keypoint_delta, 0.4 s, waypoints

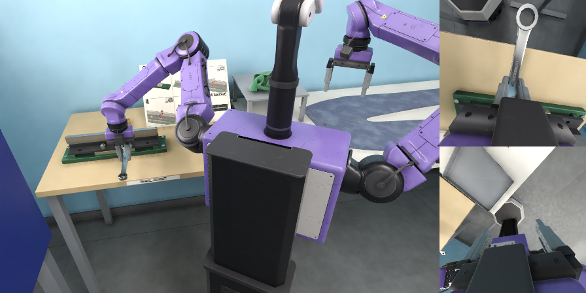R 372 358 833, 0 100 0, 91 0 -42, 94. L -370 667 922, 0 100 -4, -98 0 -19, 20. Base. Camera 1527, -1 56 83, 100 1 0

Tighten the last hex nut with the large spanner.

R500500500 L499499507519500503480499496 B500500500
